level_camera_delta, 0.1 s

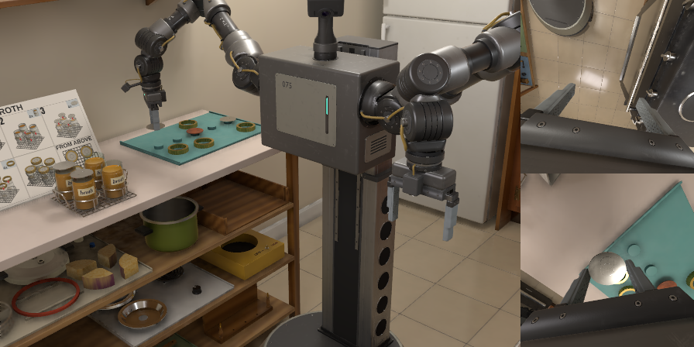R -386 674 2044, 0 100 1, -30 -1 96, 64. L 287 573 1069, 0 100 0, 70 0 -71, 110. Base. Camera 801, -1 39 92, 100 4 0

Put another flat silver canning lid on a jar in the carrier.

R470492450500500500498 L500500500 B500500500
